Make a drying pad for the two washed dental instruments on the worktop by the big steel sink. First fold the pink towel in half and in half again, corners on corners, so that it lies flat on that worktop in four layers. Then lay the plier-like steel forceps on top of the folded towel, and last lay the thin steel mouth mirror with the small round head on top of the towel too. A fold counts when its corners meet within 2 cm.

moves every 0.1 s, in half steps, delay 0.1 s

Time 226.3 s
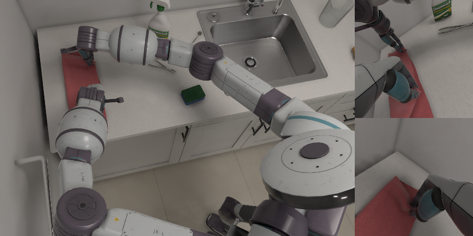C564 R427813462505599485471516594000t520544653i525565655m505563653e548756430 L446810402504599487529486405000t519455654i526435655m507437654e459710279

R503518486 L498516504505500503500
R503512490 L494514511512500504500
R501506494 L493510517518500505500e498506492
R501502498 L492510519521500507500
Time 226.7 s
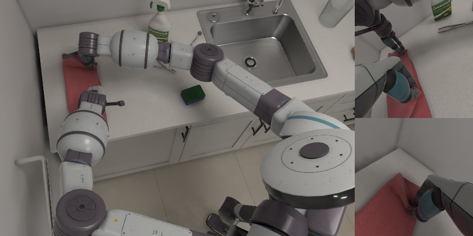C564 R428817459505599485471516594000t520544653i525565655m505563653e549758431 L446813403503600491530491405000t519455654i526435655m507436654e458712278

L495510518523500508500
L497514514521500507500
L498512512519500506500
L498512508514500503500
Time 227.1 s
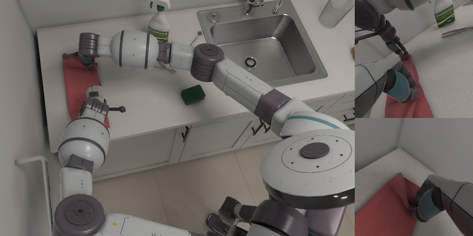C564 R428817459505599485471516594000t520544653i525565655m505563653e549759431 L445816408497600509530509405000t519455654i526434655m507436654e457717274

L497508505510500503500
hold
L499508502
hold
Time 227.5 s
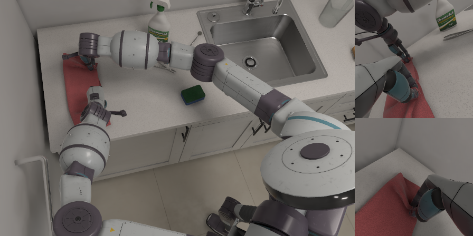C564 R428817459505599485471516594000t520544653i525565655m505563653e549759431 L444816409495599514530515406000t519455654i526434655m507436655e456720273

hold
R497506501e502496501 L499508497m500509495
R497510501e502496501 L500508496t504478492i503513494m500503497
R499508502 L502508492t503495497i503498498m499493499
L502508488t502507499i503490499m500487500
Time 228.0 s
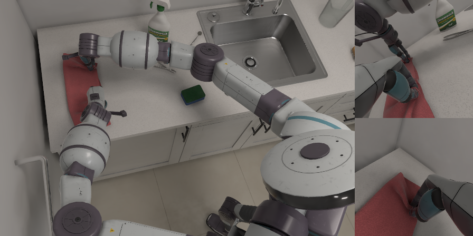C564 R428817459504599485471516594000t520544653i525565655m505563653e549758431 L444816409495599515529515406000t520454654i527434655m506435654e456720272

L502508488498500499500t501511500i500488499m500486500
L504506488t501513501i500489500m500489501
L505506487t501513502i500494501m500496501
L505508482498500499500t501511502i500499501e499494488
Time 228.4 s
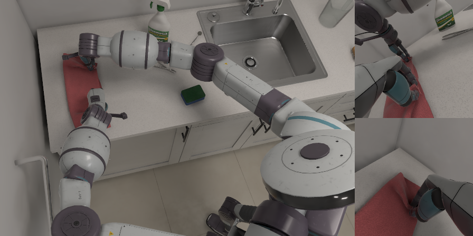C564 R428817459504599485471516594000t520544653i525565655m505563653e549758431 L445816406495599514529515406017t521458652i530421654m506421654e456720270

L506508481t501511502m500501500e499494488
L506508481498500499500e499498486
L506510481t500509502e498502483
L506508481496500498500e498502483
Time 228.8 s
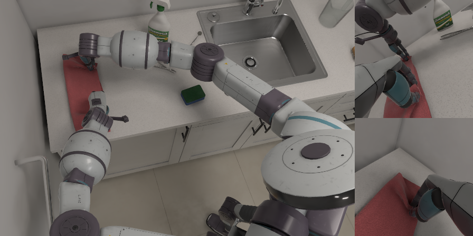C564 R428818459504599485471516594000t520544653i525565655m505563653e549758431 L447816403496599514529514405021t522462652i530420655m506420655e456719267

L503508486t500503501i500504499m500501500e499502490
Lt500493498i500506498m500503499e499504497
Lt500491498i500507498
Lt500494499i500504499
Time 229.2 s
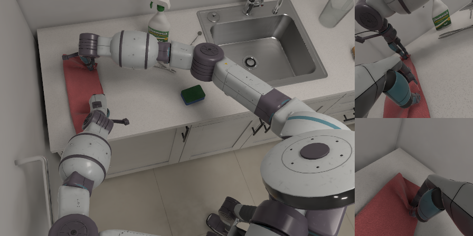C564 R428817459504599485471516594000t520544653i525565655m505563653e549758431 L448817400496599512529513405022t522464653i530423654m506421654e455719265

Lt500498500i500501500
hold
Lt499501500
L497502501t499502500
Lt499503501i500499501
hold
Lt500502501m500500501
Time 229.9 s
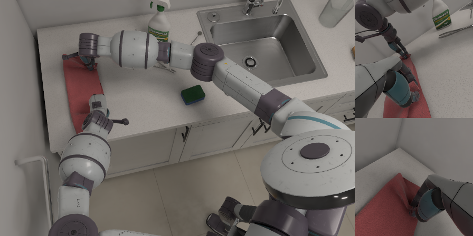C564 R428817459504599485471516594000t520544653i525565655m505563653e549758431 L447817400496599512529513405017t521461653i530425654m506423654e455719265

hold
Rt504527489i503481492m501495497 L499506502496500498500m500501500
Rt503514495i503493496m501503499 L498506504490500497500m500501500
R501506498t502498499i504509500m500513501 L498506504486500497500
R502506496t502492500i504512500m500514501 L498508504484500496500
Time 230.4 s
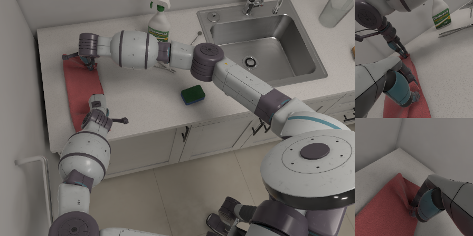C564 R428817459504599485471516594000t520544653i525566655m506564653e549758431 L447817400497600509529510405017t522461653i530425654m506423654e456717267

R501504498t501490501i504514500m500515502 L498508504487500495500
R499504502t501491501i503513501m500511502
R496504507t500497501i502511501m500509502
R494504511t500501500i501509501m500507502 L499508497
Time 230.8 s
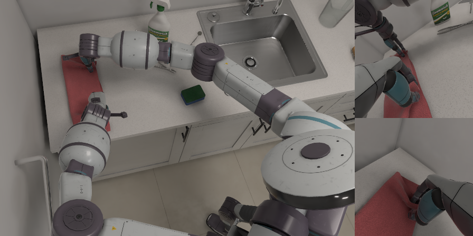C564 R428817458505599485471516594021t522536653i530577654m506578654e549758431 L447817401500600501529501404017t522462653i530426654m506423654e457713272

R494506515
R494506515m499504501
R494506515
R496506516t500504499i499503501m500502500
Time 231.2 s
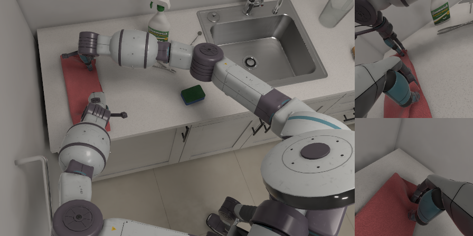C564 R427817460505599485471516594024t522537653i531581654m506581654e548757430 L447817401500600501529502404017t522462653i530425654m506423654e457713272

R497506514t500509498i499498500m500499500
R496506516t501513496i499495499m500497499 L500508500
R495504513t501513496i499494498m500496499
Rt501507498i500497499
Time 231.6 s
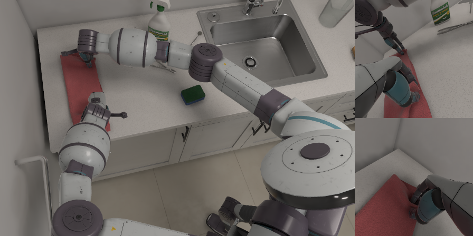C564 R427817463505599485471516594013t522545652i530578653m506579653e547757429 L447817401500600501529501404017t522462653i530425654m506423654e457713272

Rt500501500i500500501m500500501
Rt500499501i500502501
Rt500498501i500503501m500502501
R499504502t499497501i500503501
Rt499494501i500505501m500504501
R500502500t499487502i500508501m500508501
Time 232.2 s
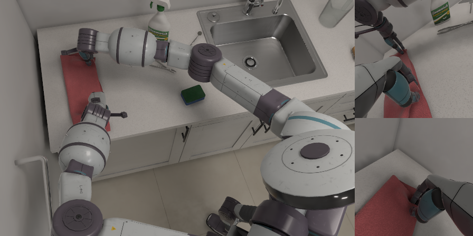C564 R426817464505599485471516594008t522548651i530576653m506577653e546757429 L447817401500600501529501404017t522462653i530426654m506423654e457713272

R499502502t499482502i500511502m500511502
R496502507t500485501i500510501m500510501
R493502508i500509501m500509501
R493504510i500508501m500507501
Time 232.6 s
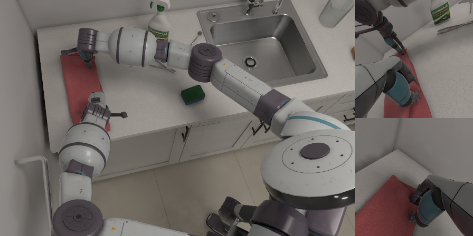C564 R426817464505599485471516594032t521531653i529583654m506584654e546756429 L447817401499600501529501404017t522462653i530425654m506423654e457713272

R493504510i501507501m500506501
R492504514i501507501
R491504516
R491504516m500503501
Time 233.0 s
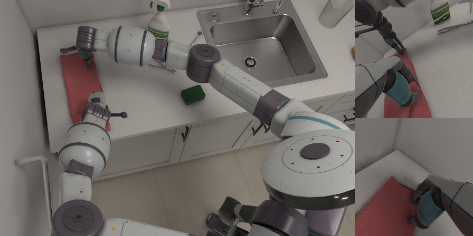C564 R425817466505599485471516594040t521528653i530588654m506589654e544755427 L447817401499600501529501404017t522462653i530425654m506423654e457713272

R491504516i500505501
R491504516m500502501
Rm500502501
R497506505i500504501m500502502
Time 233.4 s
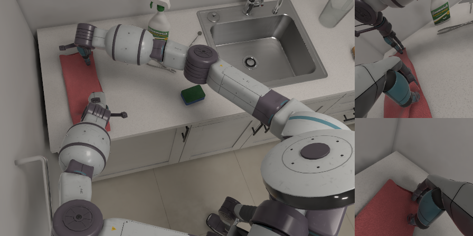C564 R424817469505599484471516594041t521528653i530589655m506590654e542754425 L447817401499600501529501404017t522462653i530425654m506423655e457713272

R500506504502500501500i500503501
Rm500502501
Rm500502501
hold
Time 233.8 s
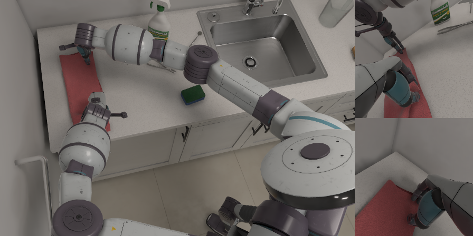C564 R424817469504599485471515594041t521528653i530589655m506589655e542754425 L447817401499600501529501404017t522462653i530425654m506423655e457713272

R500506500 L501508494496500498500t500505500i500495500m500496500
R503506495 L505508487492500498500t500513501i500485501m500487501
R505506487i500503500m499502500 L508506477492500498500t500519500i500479500m500485500
R508506477m499501500 L511506472492500498500t500516500i500481500m500483500
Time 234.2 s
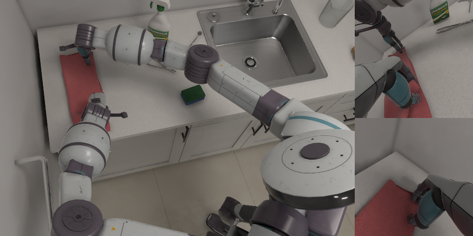C564 R424817468504599486471515595041t521528653i530590655m506590655e543755426 L448817399500600499529499404033t522469654i530417655m506415655e457712272

R512506470i500501500 L513508464491498495500i500484499m500486499
R514506466i500499500m500499500 L515506460491498495500i500489499m500490499
R516506463 L518506455490500497500
R515506456i500498500e521508516 L519506453488500496500i501499500m500499500
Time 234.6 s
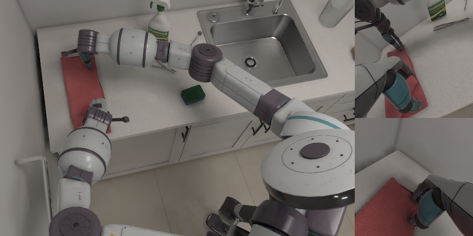C564 R427817462504599486471514595042t521528653i530591655m505590655e547757429 L451817391501600494530494405065t521482653i529396654m506397654e457710268

R517506457i500498500m500499500 L520506451489500494500i501502501m500502501
R517506457i500498500 L520506451491500495500i501503501m500503501
R517506457m501499499 L520506451492500498500i500504501m500504501e501486473
R516506458i500498499 L520508451i500505501m500505501
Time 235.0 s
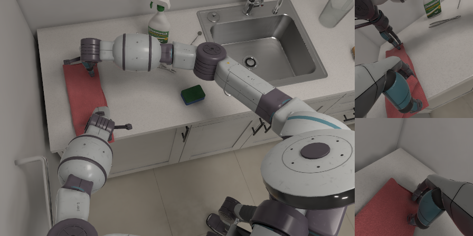C564 R430816453504599486471514595041t521528653i530589655m505589655e552759433 L455816381503599490530489405065t521483653i530397654m506397654e456708261

R515506460 L519508453e498508458
R513506464 L518508458i500504500m500504500e495526450
R510504469 L513508464e498522462
R509504475i500500501 L511508472
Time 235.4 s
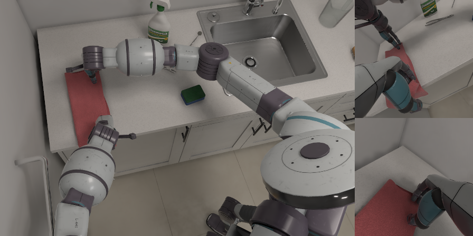C564 R434817444504599486471514595039t521528653i530587654m506588654e555762435 L458816371503599489530489405061t521483653i530402655m506401655e456709249

R507504483 L508508481m500502500
R505506491i501501501m499500501 L506508489
R500504496 Li501501500
L502508496
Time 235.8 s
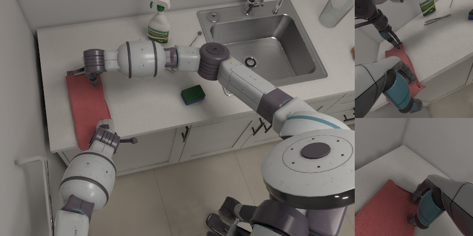C564 R435817442504599486471515595039t521528653i530587655m506588654e556762435 L460816368503599489530488405060t521482653i530402655m506402654e456709247

Ri500502500m500501501
Li500501500
hold
Ri500502500
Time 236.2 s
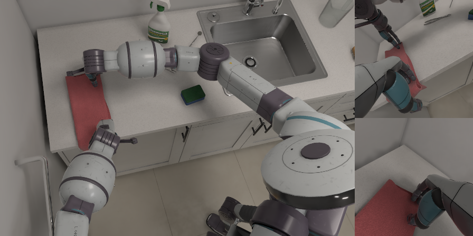C564 R435817442504599486471515595039t521528653i530587655m506588655e555762435 L460816368503599488530488405060t521482653i530402655m506402654e456709247

hold
Ri500503500m500502500
hold
Li499500500m499501500
R501504498 L502508496
R502504492i499503501 L503508490
R502506488i499502501 L503508486
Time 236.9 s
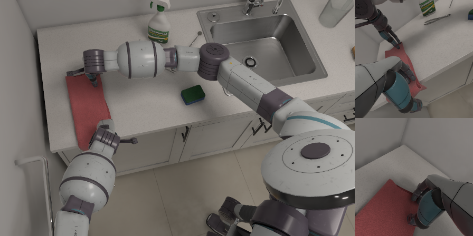C564 R435817441504599486471515595040t521528653i530588654m506588654e556762435 L460816368503599488529488405060t521482653i529402655m505402654e456710247

R503504481 L506508481i501501500
R504506480 L507510479i501501500m501500500
R505506482 L504510480
R503506486m501500500 L504510484
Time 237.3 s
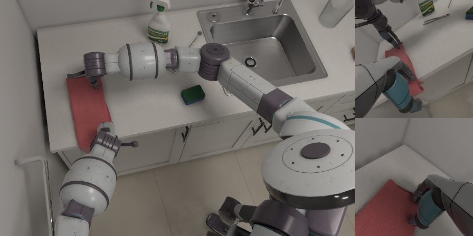C564 R436817438504599486471515595041t521528653i529589655m506589654e556763435 L461816365503599489530488405060t521482653i530402654m505402654e456710243

R502506492i501500500 L503508490
hold
hold
L500502500
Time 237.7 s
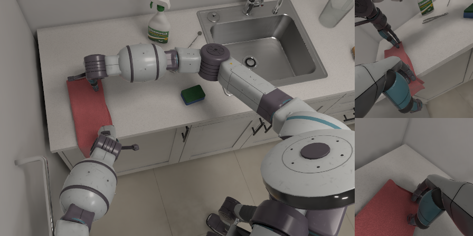C564 R436817436504599486471515595040t521528653i530588655m506589654e557763435 L461817362503599488530488405060t521482653i530403654m506402654e456710241

Li500499501
Rm499500500
R499506497m499500501 Li500499500
hold
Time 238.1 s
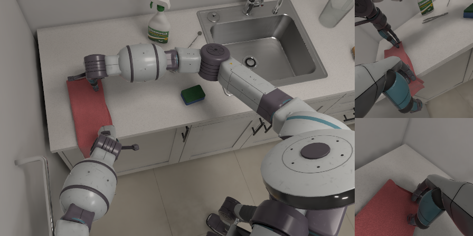C564 R436817436504599486471515595040t521528653i530588655m506588654e557763435 L461817362503599488530487405060t521482653i530402655m506402654e456710241

hold
hold
Lm500501500
R498506499m500501500
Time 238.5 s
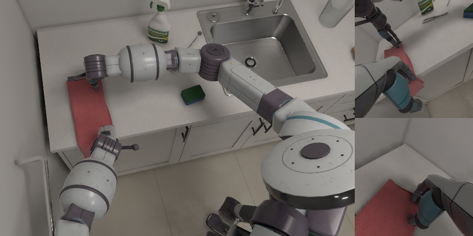C564 R436817436504599486471515595040t521528653i530588655m506588655e557763435 L461817362503599488530487405060t521482653i530402655m506402654e456710241

R496506503 L497502505
R495504509i500501500 L496500512
R492504519 L494500519
R490506527 L492500527i500498500m500499500
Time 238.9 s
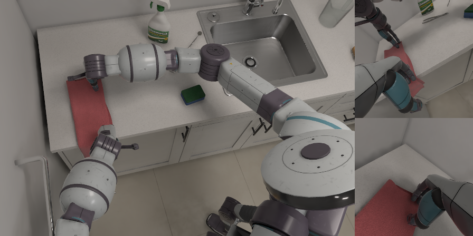C564 R436817437504599486471515595039t521528653i530587654m506588654e556763435 L461817363503599488530487405059t521482653i530403655m506403654e456710242

R489506537 L489502537m500498500e498494538
R487504545i500503501m500502501 L485506544i500494500
R484504550e491486500 L485506549m500497500
R483504552e489484499 L484506550m500497501
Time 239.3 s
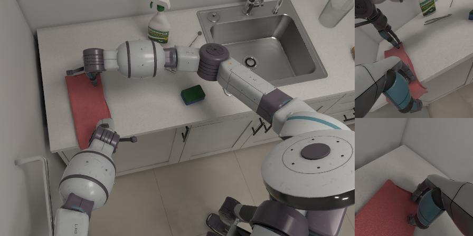C564 R434817444504599485471515594039t521528653i530587654m506588654e555762434 L459816370503599488530487405059t521482653i530403654m506403654e456709249

R484504555i500503500 L483506552i500496501
R484506555m500502500 L484506555
R484506555i500503500 L484506555
R482504554 L485508553m500498501e503508554
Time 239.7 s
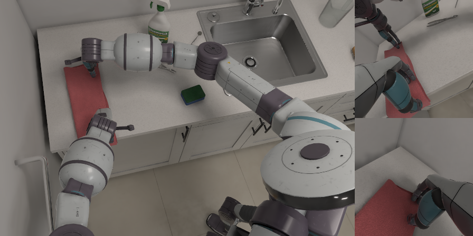C564 R431817456505599485471516594039t521528653i530588654m506588654e551759433 L456816383504599488529487405061t521482653i530401655m506402654e456712262

R483504552 L484508550i500498500e504506548
R485504549m500502501 L485508544e504508543
R487504541 L488508539e503510536
R489504533 L489508533e503510531
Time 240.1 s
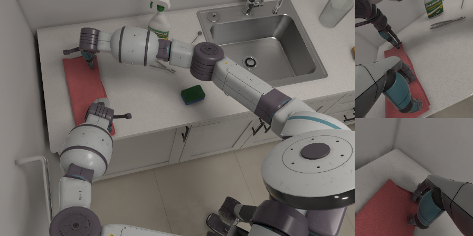C564 R428817465505599485471516594040t521528653i530588654m506589654e548756430 L453816392503599488529487405060t521482653i530402655m506402655e456712269

R491504525 L491508525e503508524
R493504517i499503501 L494508515e501506514
R495504509 L498508508e501504507
Lm499498500e501502507
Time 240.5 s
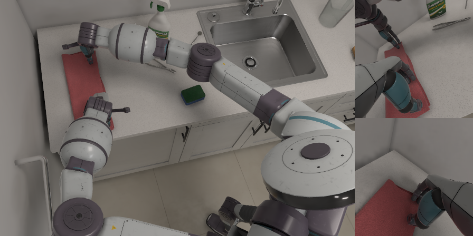C564 R426817471505599485471516594040t521528653i530588654m506589655e545755428 L451816397503599488530488405060t521482653i530401655m506402655e457714274

Ri500502501 Li501498500
L499508502i501499500
Rt500499500i501503500m500502500 Lm500498500
R499498502t500495500i501507500m500506500 L500500500
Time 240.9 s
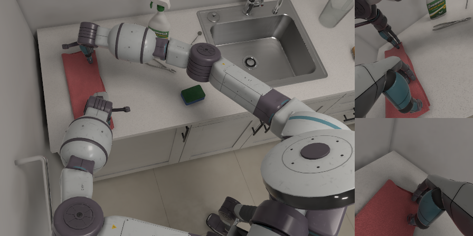C564 R426817471504599485471515594041t521528653i529589655m506589655e545755428 L451816398503599488530488405061t521482653i530402654m505401654e457713274

R499490502i501508500m500507500 L498492499
R492472502502500501500i501507500m500506500 L501472494
R483458502504498502500i500505500 L503450486500496500500
R463458501510496503500i500499500m500499500 L508434464502492501500i499501500m500502500e501454455
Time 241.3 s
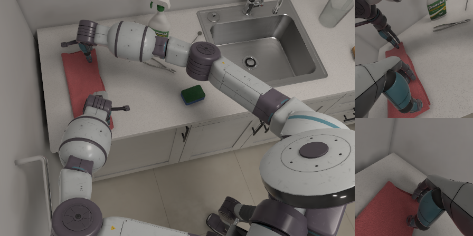C564 R425813472504599486471514595052t521523653i530597655m506596655e545754428 L451812397503599488530487405062t521482653i531400655m505400654e457712273

R446468503518496505500i500497500m500497500 L514434437503488499500e503446436
R443484501519496506500i500496500 L518438416503482499500e506444414
R453496502515496506500 L519442406502478501500i500501500e508452402
R473504504509498505500 L523442403502478501500e512458395
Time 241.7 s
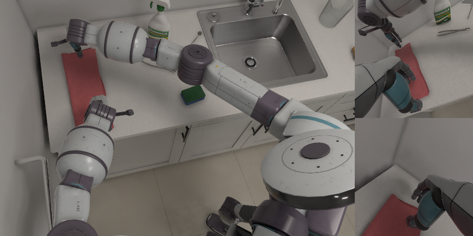C564 R415807473501600497468504595051t521523653i530594655m506594655e536748420 L455798383504599491540490409061t521482653i530401655m505401654e458701259

R490502501505500503500 L524440401502480501500e516464395
R499498502 L524438401502480501500e523464394
L525440400500478500500e528468399
L525442400500478500500e531476401
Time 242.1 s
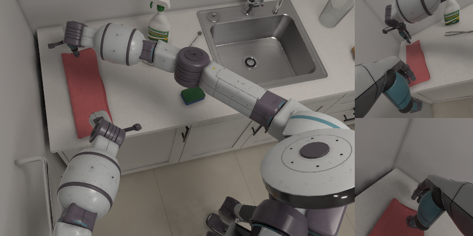C564 R412807473500600500467500594050t521523653i530594655m506593655e533747416 L459785361504600494554493416061t521482653i530402655m505402654e461693236

L521442402500478500500e535482398
L521440402502478501500e541486399
L524442401502478501500e546490395
L524442401499478502500e541518395
